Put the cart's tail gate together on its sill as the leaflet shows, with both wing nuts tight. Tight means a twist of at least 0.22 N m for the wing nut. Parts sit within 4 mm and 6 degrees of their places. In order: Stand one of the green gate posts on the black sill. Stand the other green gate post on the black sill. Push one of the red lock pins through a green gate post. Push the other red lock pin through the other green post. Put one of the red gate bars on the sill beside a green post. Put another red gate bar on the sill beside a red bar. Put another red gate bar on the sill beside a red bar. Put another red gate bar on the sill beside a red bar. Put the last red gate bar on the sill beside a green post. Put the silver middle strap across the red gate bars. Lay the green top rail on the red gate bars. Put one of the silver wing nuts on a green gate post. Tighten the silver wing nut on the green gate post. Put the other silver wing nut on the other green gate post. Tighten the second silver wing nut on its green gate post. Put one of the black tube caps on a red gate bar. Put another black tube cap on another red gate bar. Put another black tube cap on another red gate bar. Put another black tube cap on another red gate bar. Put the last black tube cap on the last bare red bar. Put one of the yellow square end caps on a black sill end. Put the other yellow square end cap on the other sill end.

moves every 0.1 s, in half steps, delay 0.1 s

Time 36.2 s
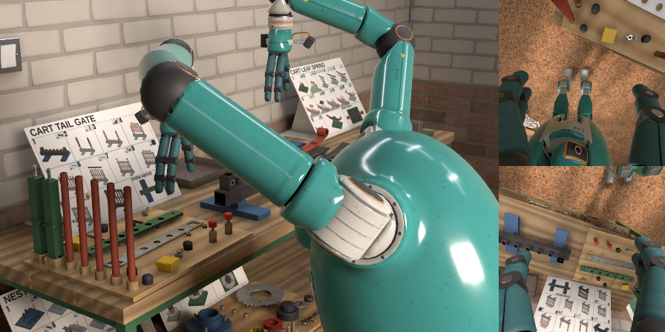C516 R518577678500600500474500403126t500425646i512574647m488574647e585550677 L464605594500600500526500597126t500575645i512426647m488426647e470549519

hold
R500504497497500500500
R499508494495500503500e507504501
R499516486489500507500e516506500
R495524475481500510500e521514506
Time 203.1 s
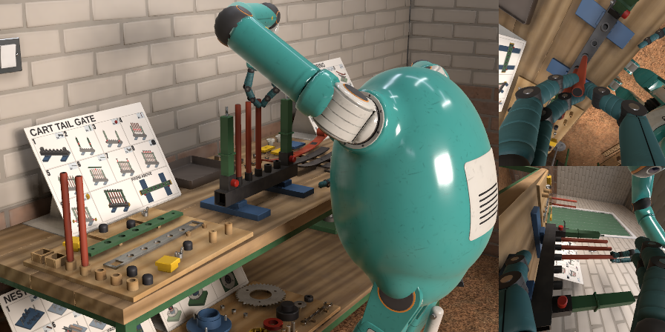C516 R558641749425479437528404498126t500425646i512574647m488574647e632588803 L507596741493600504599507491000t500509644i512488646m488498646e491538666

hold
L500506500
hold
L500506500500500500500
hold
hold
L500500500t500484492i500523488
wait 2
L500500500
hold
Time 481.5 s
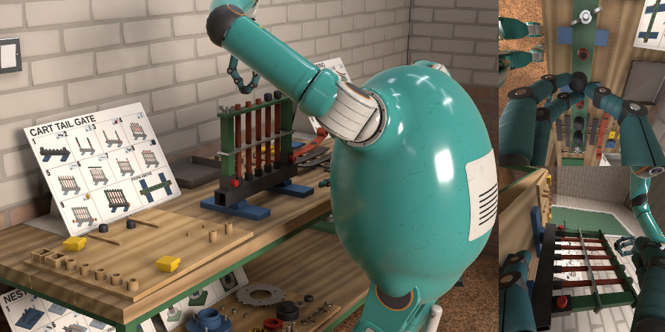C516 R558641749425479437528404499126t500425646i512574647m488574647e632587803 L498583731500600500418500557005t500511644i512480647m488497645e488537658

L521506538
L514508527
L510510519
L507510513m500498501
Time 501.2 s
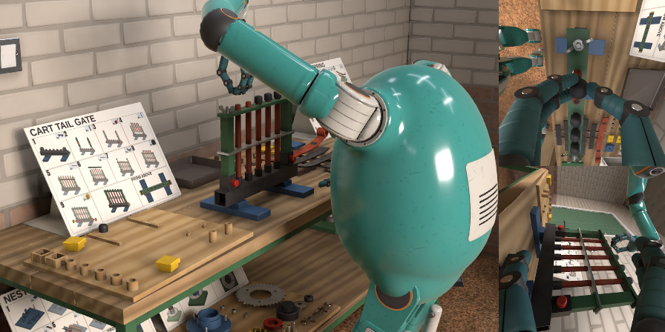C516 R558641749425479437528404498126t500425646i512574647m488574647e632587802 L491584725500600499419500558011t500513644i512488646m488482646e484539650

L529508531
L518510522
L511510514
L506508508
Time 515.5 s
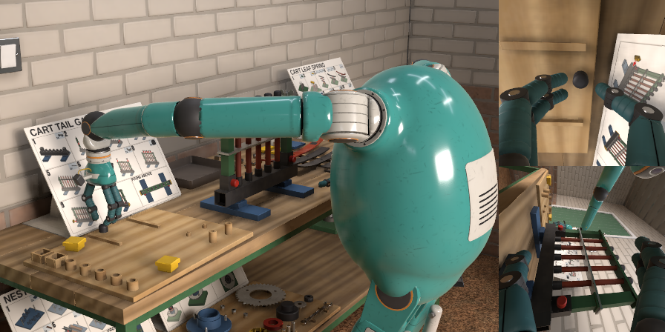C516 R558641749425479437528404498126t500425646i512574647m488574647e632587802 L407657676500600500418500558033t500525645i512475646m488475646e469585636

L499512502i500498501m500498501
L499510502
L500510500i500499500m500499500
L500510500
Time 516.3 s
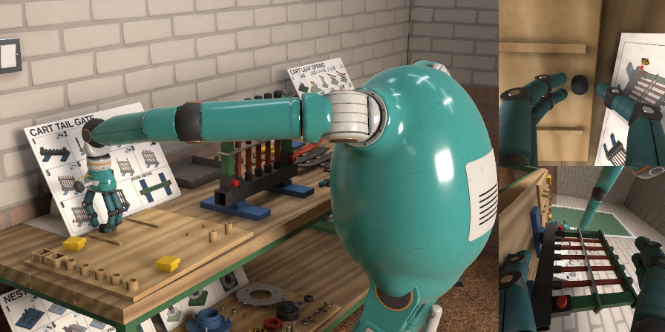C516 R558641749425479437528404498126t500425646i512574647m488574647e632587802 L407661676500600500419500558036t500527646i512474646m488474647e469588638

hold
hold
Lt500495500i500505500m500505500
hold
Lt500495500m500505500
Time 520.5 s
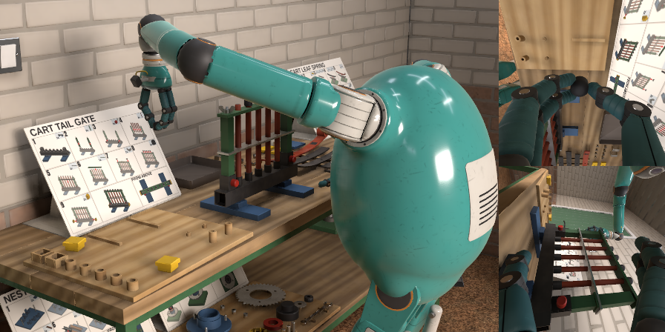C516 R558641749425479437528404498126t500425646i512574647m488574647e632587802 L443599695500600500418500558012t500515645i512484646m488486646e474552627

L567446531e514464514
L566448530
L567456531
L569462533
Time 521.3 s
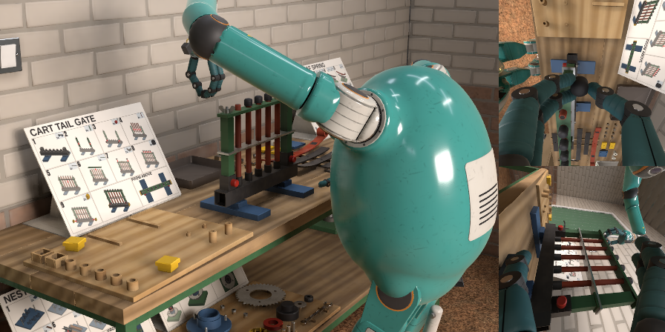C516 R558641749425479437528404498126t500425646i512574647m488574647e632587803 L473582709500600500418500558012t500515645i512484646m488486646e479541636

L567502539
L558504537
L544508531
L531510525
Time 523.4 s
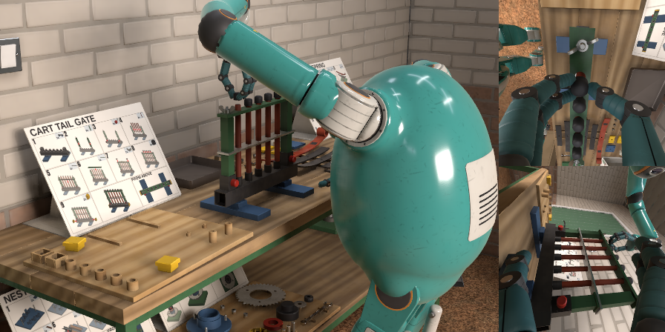C516 R558641749425479437528404498126t500425646i512574647m488574647e632587802 L491587723500600500419500558012t500515645i512484646m488486646e483539649

L502508501
L500508500
L500506500
L500504500
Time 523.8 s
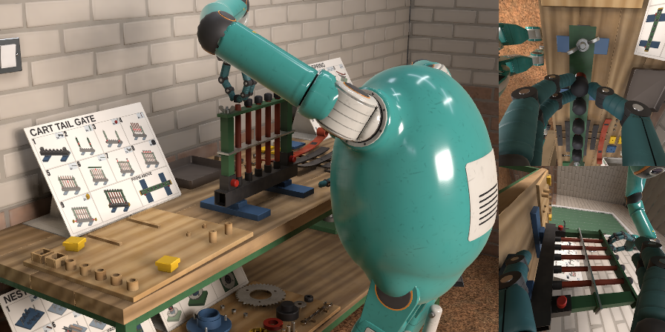C516 R558641749425479437528404498126t500425646i512574647m488574647e632587802 L491589723502600500419501558012t500515645i512484646m488486646e483540649

hold
hold
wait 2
Lt500485494i500514495
L502502501
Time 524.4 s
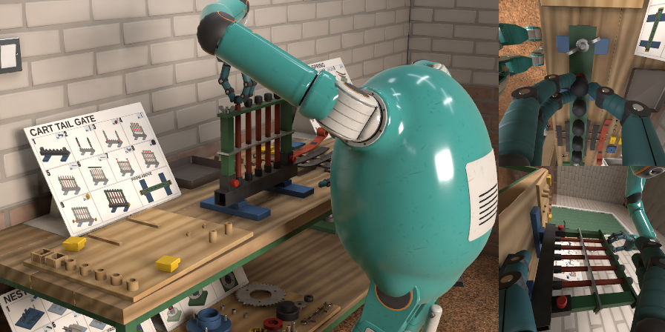C516 R558641749425479437528404498126t500425646i512574647m488574647e632587802 L491589723502600500419501558012t500515645i512484646m488486646e483540649

L500504503
L500506503
L500506500
L501506498
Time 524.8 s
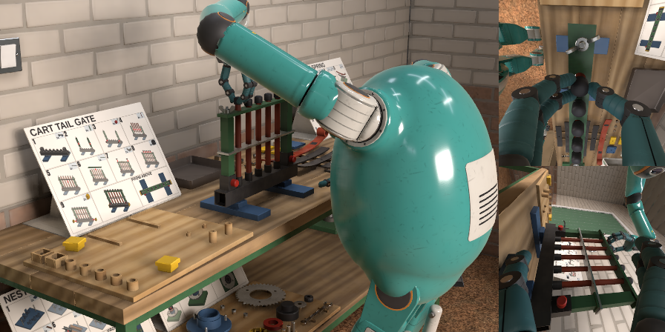C516 R558641749425479437528404498126t500425646i512574647m488574647e632587802 L491590723502600500419501558012t500515645i512485646m488486646e482541649

L500504500
L500504500
L500504500t500484493i500514494m500512495
L500504500t500483492
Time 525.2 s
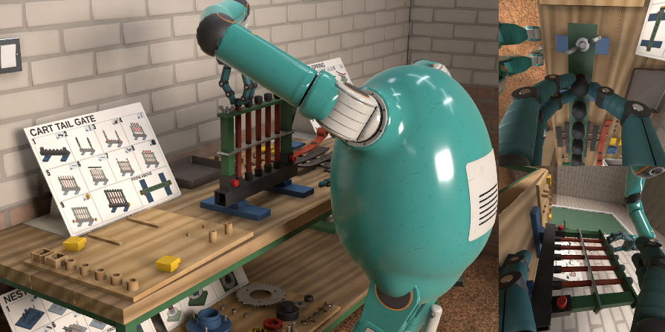C516 R558641749425479437528404498126t500425646i512574647m488574647e632587802 L492591723502600500419501558012t500515645i512485646m488486646e482541649

L500504500i500515494m500513495
hold
L500502500
hold
hold
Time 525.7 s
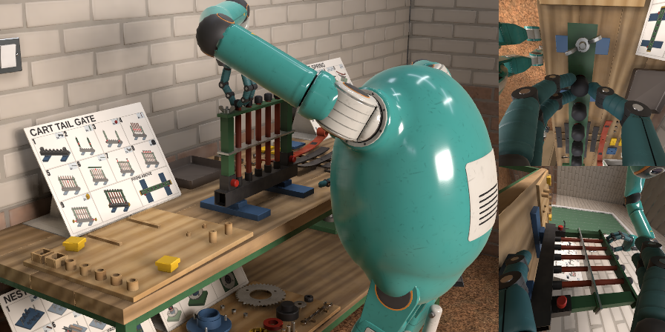C516 R558641749425479437528404498126t500425646i512574647m488574647e632587802 L491592723502600500419501558012t500515645i512485646m488486646e482541649

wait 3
L500502500
L500504500
L500506500
hold
L500502500
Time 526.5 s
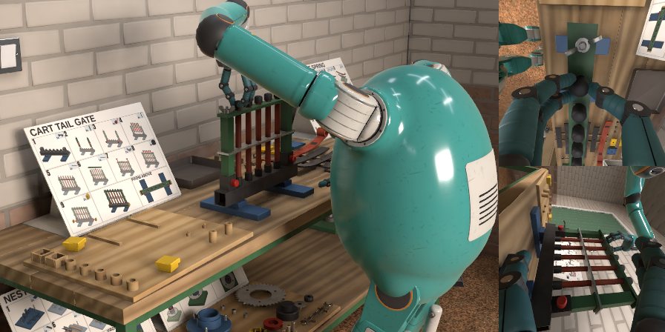C516 R558641749425479437528404498126t500425646i512574647m488574647e632587802 L492593723502600500419501558012t500515645i512485646m488486646e482542649

L500504500
L502506501
hold
L500506500
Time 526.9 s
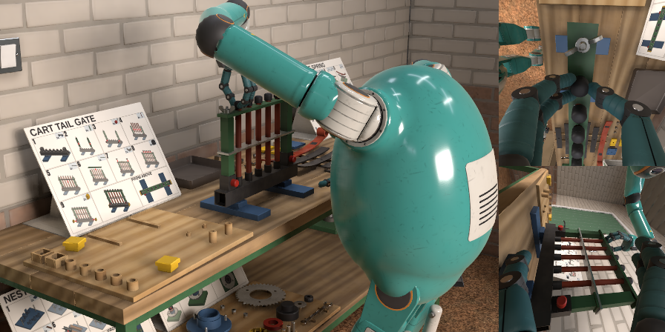C516 R558641749425479437528404498126t500425646i512574647m488574647e632587802 L492593723502600500418501558012t500515645i512485646m488486646e482542649

L500506500
L500508500
L500508503
L500508503
L500510503
L500512503
L500514503
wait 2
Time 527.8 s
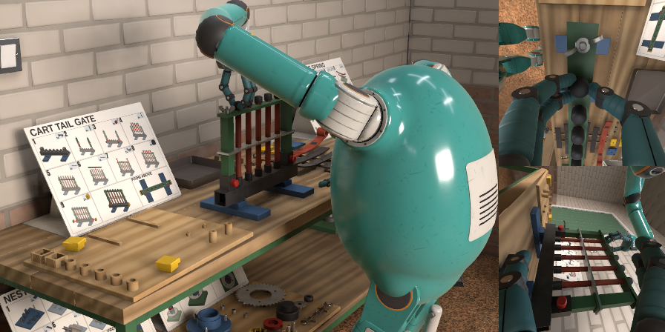C516 R558641749425479437528404498126t500425646i512574647m488574647e632587802 L492594723502600500418501558011t500514645i512485646m488487646e482542649

L502506501
L502500501t500487495i500511496m500509497
Lt500496499i500504499m500503499
Lt500501500i500499500m500499500
Lt500502500i500498500m500498500
Lt500503500i500497500m500497500
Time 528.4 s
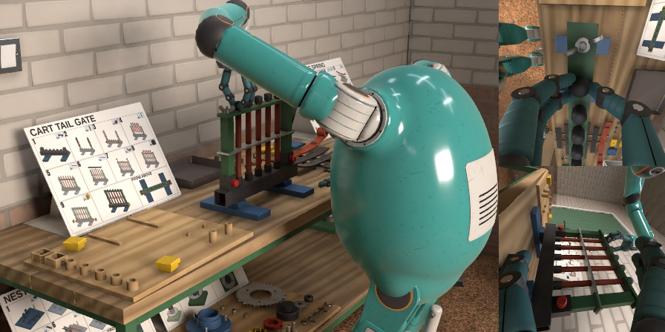C516 R558641749425479437528404498126t500425646i512574647m488574647e632587802 L492593723502600500418501558013t500516645i512484646m488486646e482542649

Lt500503500i500496500m500496500
Lt500508500i500493500m500492500
hold
Lt500505500i500496500
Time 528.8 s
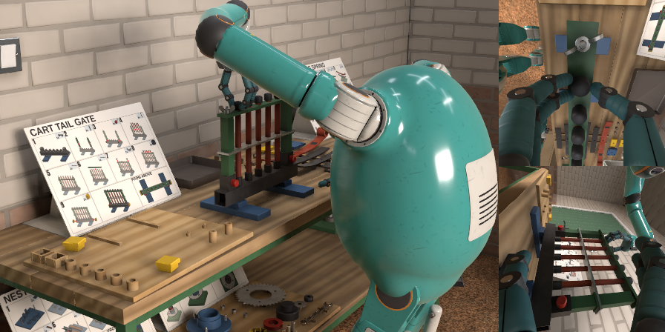C516 R558641749425479437528404498126t500425646i512574647m488574647e632587802 L492594723502600500419501558022t500520645i512480646m488482646e482542649

hold
L500498500t500505500i500496500m500495500
L497492500
L497486500
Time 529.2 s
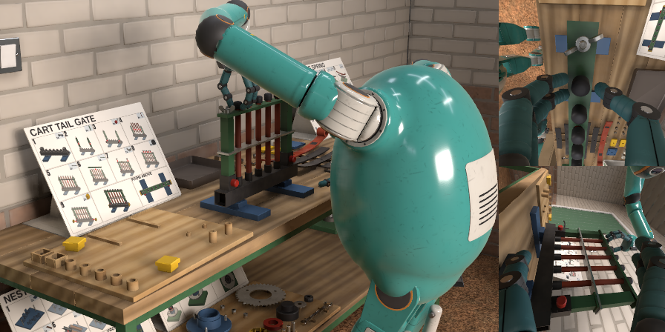C516 R558641749425479437528404498126t500425646i512574647m488574647e632587802 L492593723502600500419501558033t500526645i512475646m488476646e482542649

L500490500
hold
hold
L498492496
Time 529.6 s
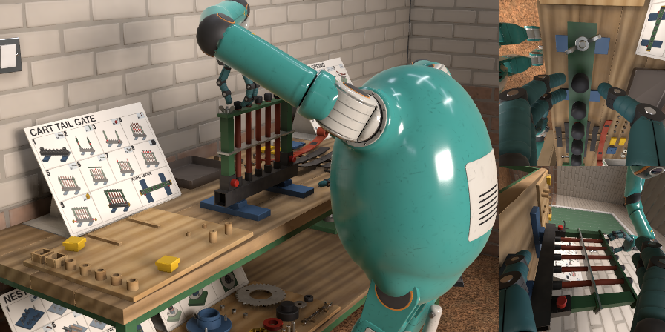C516 R558641749425479437528404498126t500425646i512574647m488574647e632587802 L492591723502600500419501558040t500529645i512472646m488473646e482541649

L495482493m500499500
L492470491500502500500
L489464486500504500500t500501500i500498500m500498500
L478464477500510500500
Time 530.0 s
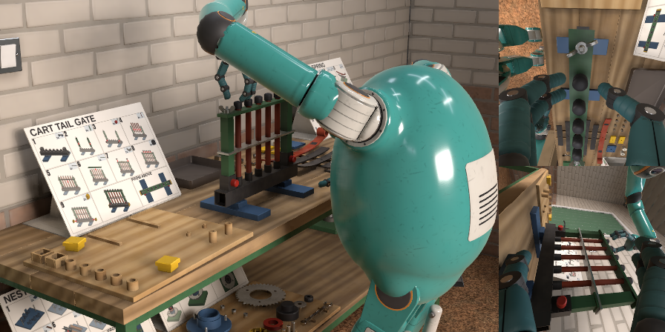C516 R558641749425479437528404498126t500425646i512574647m488574647e632587802 L490587722502600500419501559040t500529645i512472646m488472646e483540648

L468468469500518500500t500502500
L461482463500526500500
L453496459500532500500t500502500i500498500m500498500
L450502457499536502500
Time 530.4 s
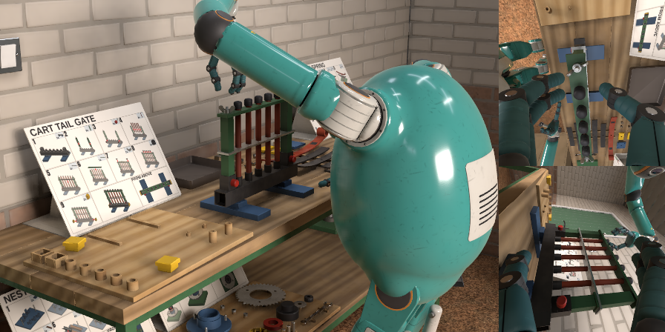C516 R558641749425479437528404498126t500425646i512574647m488574647e632587802 L483581715502600500429501571043t500531645i512470646m488471646e481539643

L451502455499536502500t500502500
L453504456500538500500t500501500
L454506458500538500500t500502500i500498500m500498500
L450506457500538503500t500501500e493508461
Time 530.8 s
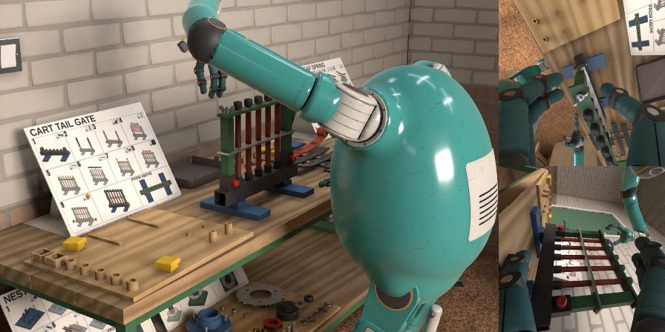C516 R558641749425479437528404498126t500425646i512574647m488574647e632587802 L472582705501600500452501588046t500533645i512469646m488469646e478543634

L449506456500538503500t500502500
L453510456500538500500
L454512458500538500500i500498500m500498500
L455516461500538500500t500501500
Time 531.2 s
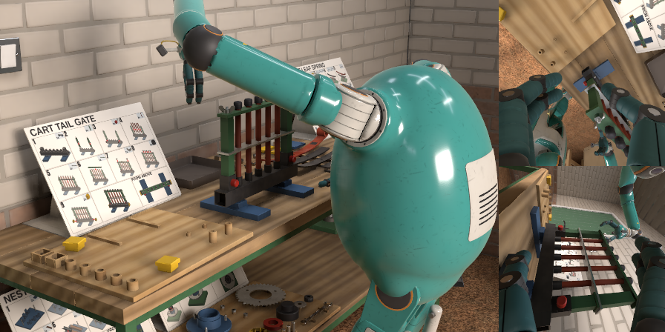C516 R558641749425479437528404498126t500425646i512574647m488574647e632587802 L462584695501600500479500598050t500534645i512467646m488468646e477546626

L453520462498536499500t500502500
L455526463497536500500
L458530466498538499500i500498500m500498500
L460536470498538499500
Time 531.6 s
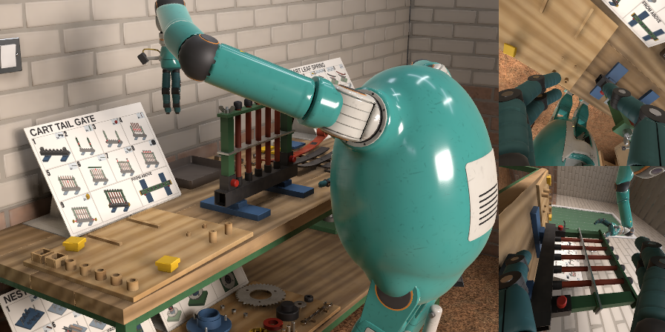C516 R558641749425479437528404498126t500425646i512574647m488574647e632587802 L452589687501600499507501600052t500536645i512466646m488466646e475550620

L459538472498538499500t500501500
L456538472498538499500m500499501
L454538471498538499500t500502501i500498501m500498501
L456536469498538499500t500502500
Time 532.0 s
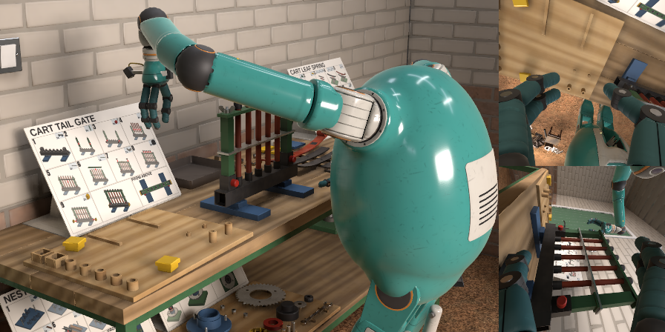C516 R558641749425479437528404498126t500425646i512574647m488574647e632587802 L443597681502600497535502594055t500537645i512465646m488464646e474555617

L457536470498538499500t500502500m500498500
L457534470498538499500i500499500m500499500
L456534472497538497500t500501500i500499500m500498500
L457534473498538499500t500501500m500499500
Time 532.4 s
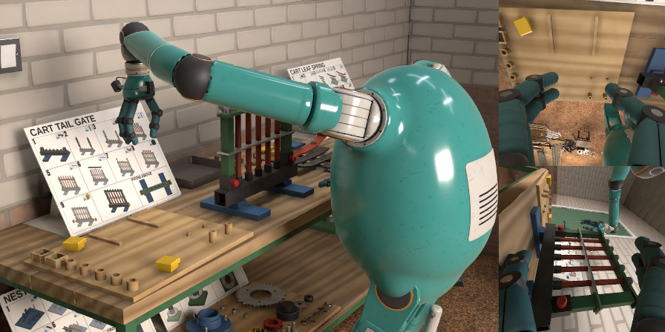C516 R558641749425479437528404498126t500425646i512574647m488574647e632587802 L433604674503600496560502580059t500539645i512463647m488463647e472559615

L460536473498538499500t500501500i500499500m500498500
L460538470498538499500t500501500i500499500m500499500
L459540472498538499500t500502500i500498500m500498500
L460540470498538499500m500499500
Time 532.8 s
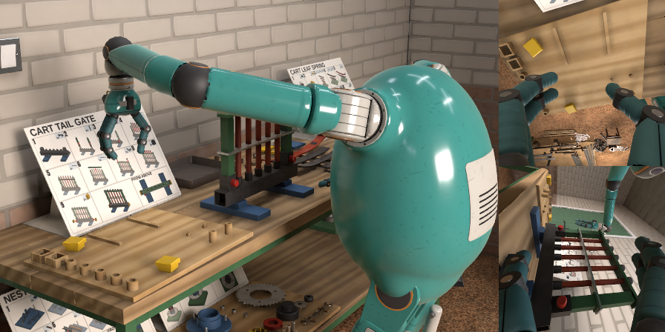C516 R558641749425479437528404498126t500425646i512574647m488574647e632587802 L424612668503600494580502560061t500540645i512462647m488461647e471563616

L458538469498538499500t500502500i500498500m500498500
L458536469498538499500
L457534473497538500500
L457536473497538500500t500501500i500499500
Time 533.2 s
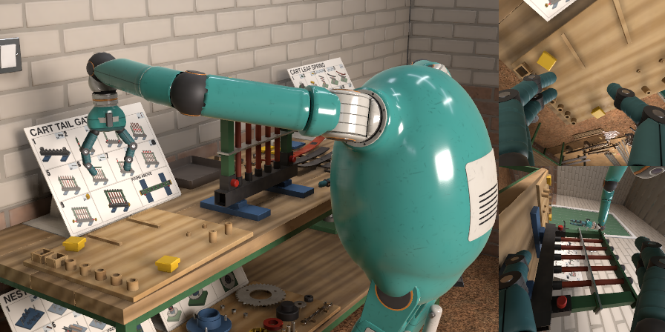C516 R558641749425479437528404498126t500425646i512574647m488574647e632587802 L415621661502600492594501535064t500541645i512460647m488460647e470568617

L457538470498538499500
L462540471498534499500
L466542475497534500500
L469546478497532500500
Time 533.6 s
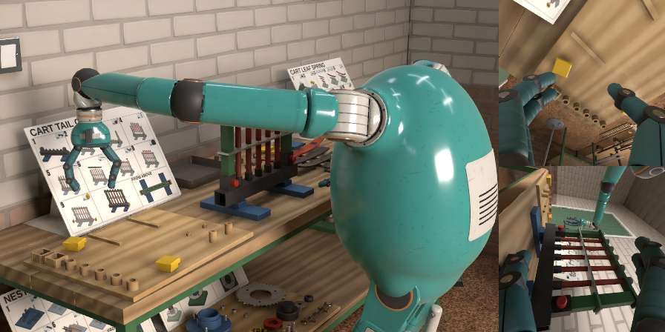C516 R558641749425479437528404498126t500425646i512574647m488574647e632587802 L406629655501599490600500508065t500542645i512460647m488460647e469572621

L474548479497530500500
L475552480497528500500
L475552483497526500500
L479548485497522500500
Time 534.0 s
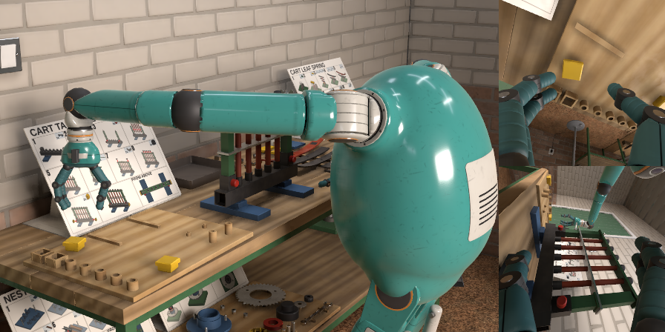C516 R558641749425479437528404498126t500425646i512574647m488574647e632587802 L400640650499599488599500486065t500542645i512460647m488459647e469578624

L484540487497520503500
L489528488499514502500
L492516491499508502500
L496508499500504500500
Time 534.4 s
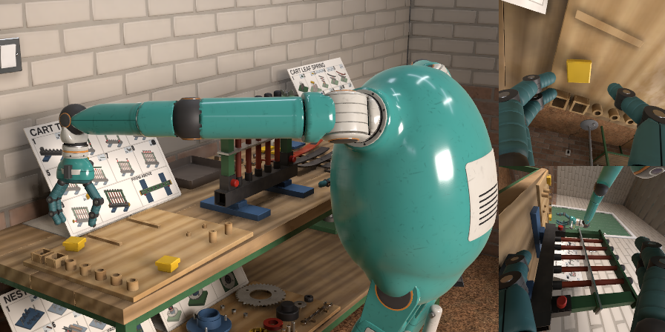C516 R558641749425479437528404498126t500425646i512574647m488574647e632587802 L397648647496599487596500473065t500542645i512460647m488459647e468583627

hold
hold
hold
L498502499t500499500i500501500m500501500
L498506499i500500499m500501500
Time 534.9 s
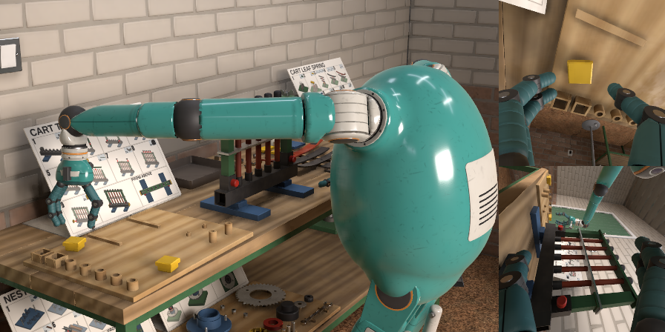C516 R558641749425479437528404498126t500425646i512574647m488574647e632587802 L397648647496599487596500472065t500542645i512460647m488459647e468584628

L498514499t500494500i500504500m500504500
L498518499500498500500t500497500i500503500m500503500
L498522499t500496500i500504500m500503500
L498522499499498502500t500489498i500509499m500509499
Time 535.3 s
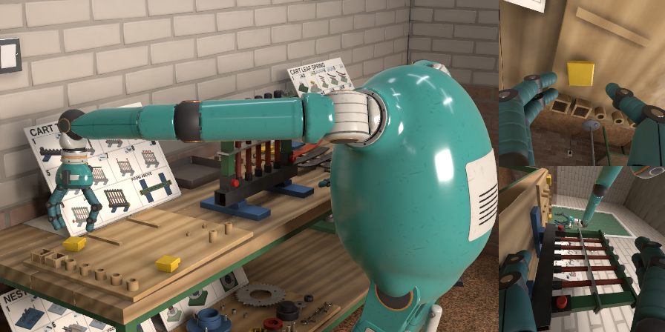C516 R558641749425479437528404498126t500425646i512574647m488574647e632587802 L396651647496599487596500472059t500538645i512462647m488462647e468586629

L500520497499498502500t500499500i500501500m500501500
L498518496500498500500t500502500i500498500m500499500
L498514496
L498510499
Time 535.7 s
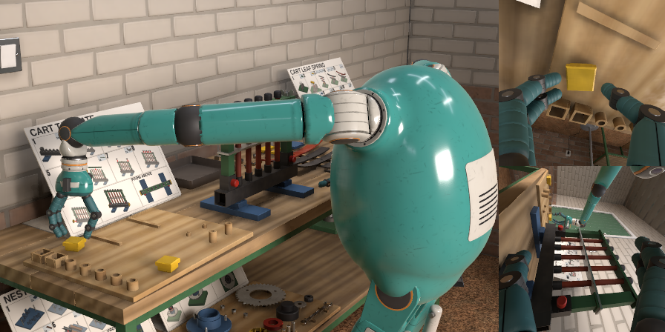C516 R558641749425479437528404498126t500425646i512574647m488574647e632587802 L396655646496599486597500474052t500535645i512465646m488465647e469588631

Li500499500
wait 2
Li500501500
L500502500
L500504500t500498500i500502500m500502500
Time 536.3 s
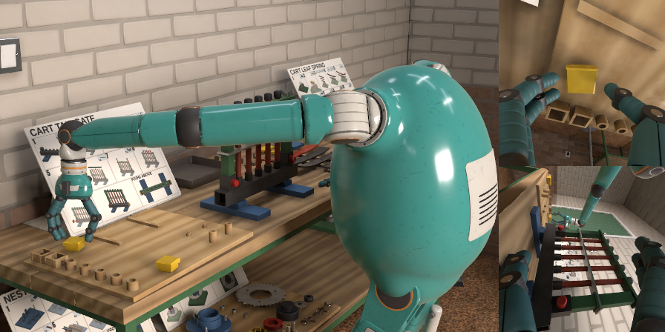C516 R558641749425479437528404498126t500425646i512574647m488574647e632587802 L396657646496599486597500474057t500538645i512463646m488463647e469589632

L500506500t500493500i500505500m500505500
L500506500t500497500i500502500m500502500
L500508503t500501500i500500501
L500508503t500503500i500499500m500499500
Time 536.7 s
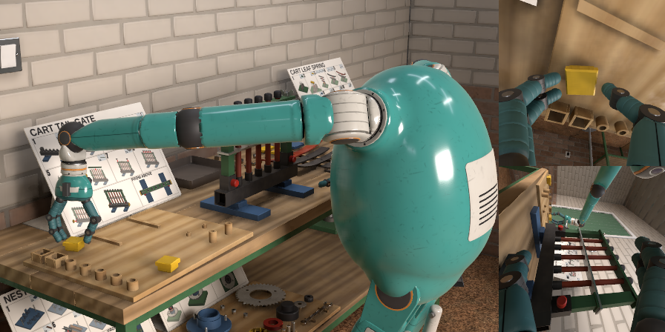C516 R558641749425479437528404498126t500425646i512574647m488574647e632587802 L396658646496599486597500474050t500533645i512466646m488466647e469590632

L500508500i500499500
L500506500
L499506502
hold
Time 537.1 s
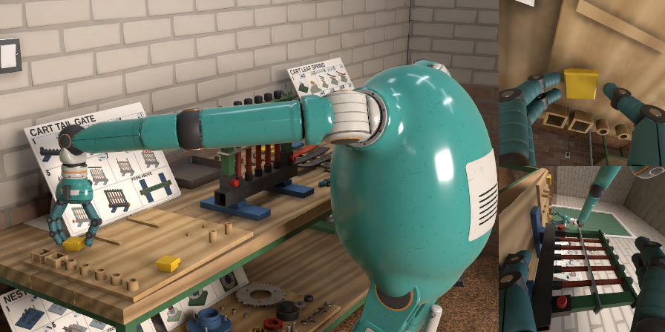C516 R558641749425479437528404498126t500425646i512574647m488574647e632587802 L396659646496599486597500474053t500536645i512465647m488466647e469591633

hold
L500500500
hold
hold
hold
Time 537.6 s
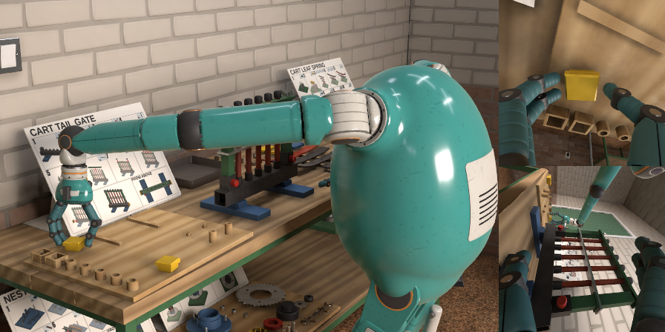C516 R558641749425479437528404498126t500425646i512574647m488574647e632587802 L396660646496599486597500474053t500536645i512465647m488466647e469591634

Lt500496500i500504500m500504500
Lt500495500i500505500m500505500
Li500505500m500505500
Lt500495500i500505500m500505500
Lt500495500i500505500m500505500
Lt500495500i500505500m500505500
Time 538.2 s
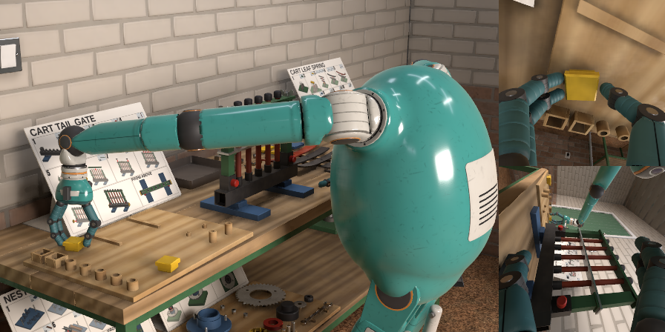C516 R558641749425479437528404498126t500425646i512574647m488574647e632587802 L396660646496599486597500474044t500531645i512470647m488471647e469591634

Lt500495500i500505500m500505500
Lt500499500i500501500m500501500
Lt500493498i500506498m500506498
Lt500485495i500511496m500511496
Lt500480493i500515495m500515495
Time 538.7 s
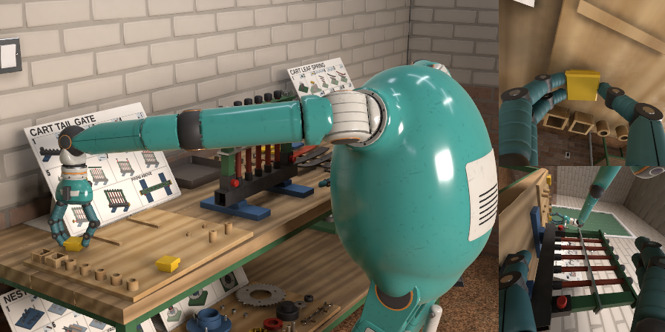C516 R558641749425479437528404498126t500425646i512574647m488574647e632587802 L396660646496599486597500474037t500528646i512474647m488474647e469591634

Li500514496m500514496
Lt500480493i500514496m500514496
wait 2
L500498500
L501494498
L501488498
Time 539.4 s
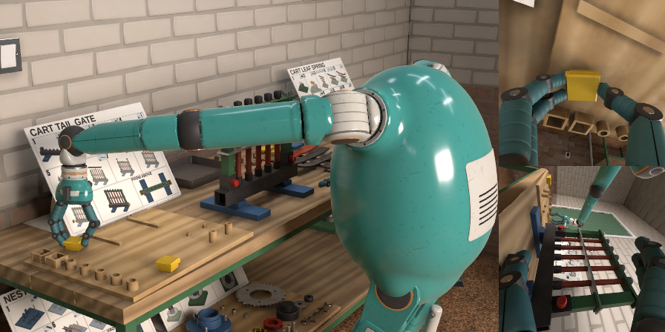C516 R558641749425479437528404498126t500425646i512574647m488574647e632587802 L396660646496599486597500474034t500526645i512475646m488475646e469591634

L503482497
L507476501501500498500
L513472503504500498500
L522468510508500496500
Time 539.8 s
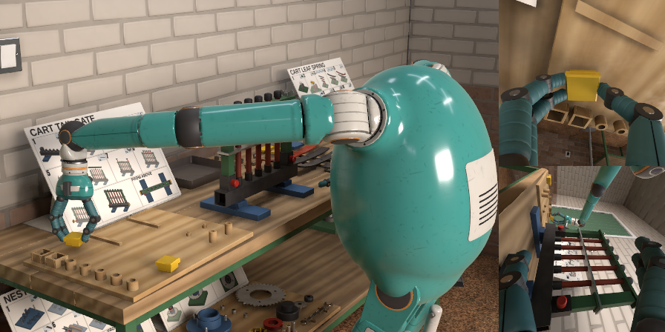C516 R558641749425479437528404498126t500425646i512574647m488574647e632587802 L397656646497599487596500474034t500526645i512475646m488475646e469588629

L533466517512502494500
L544460523518504491500
L549458525522504489500e507468441
L551464526523504488500
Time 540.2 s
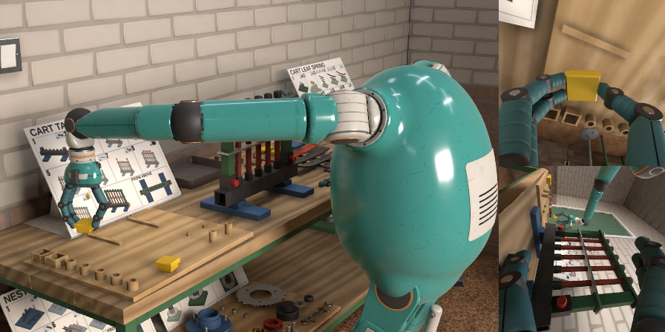C516 R558641749425479437528404498126t500425646i512574647m488574647e632587802 L404648650500600495596499472034t500526645i512475646m488475646e469582617

L554472526526504487500
L553484527529504487500
L550494528530506486500
L549502525531506484500
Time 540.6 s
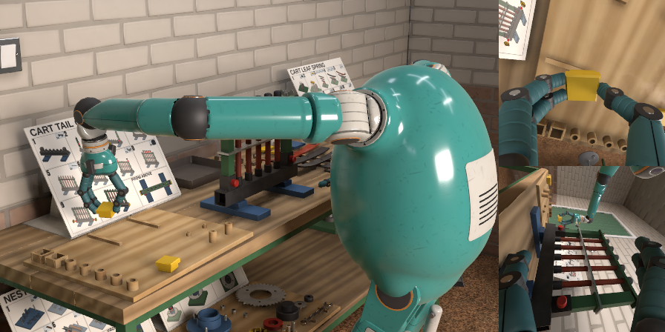C516 R558641749425479437528404498126t500425646i512574647m488574647e632587802 L415642656508599514595496469034t500526645i512475646m488475646e471578605

L548504524533506485500
L548504524533506485500
L549506525533506485500
L548506529533506485500
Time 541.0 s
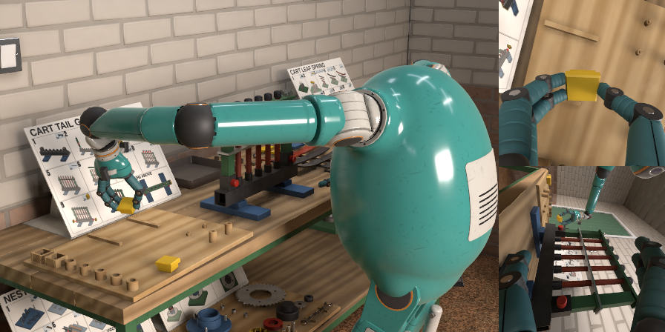C516 R558641749425479437528404498126t500425646i512574647m488574647e632587802 L426643662520591536593494463034t500526645i512475646m488475646e474581597

L547504531533506485500
L544504528531506484500
L544506525531506484500e510538482
L545508527533506485500e514568480
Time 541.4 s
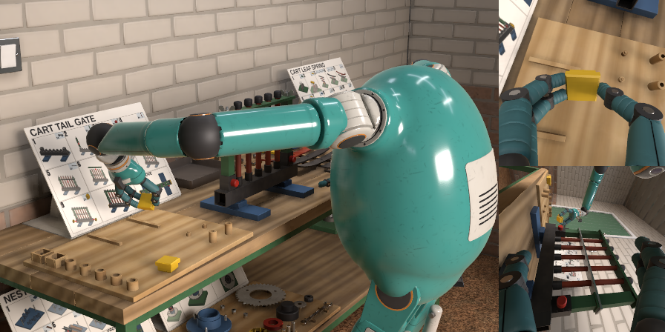C516 R558641749425479437528404498126t500425646i512574647m488574647e632587802 L437643669531577555590494457034t500526645i512475646m488475646e476585591

L547508525533506485500e521592481
L548510526533508485500e524604489
L547508528533506485500e528606500
L546508529531506484500e532604511
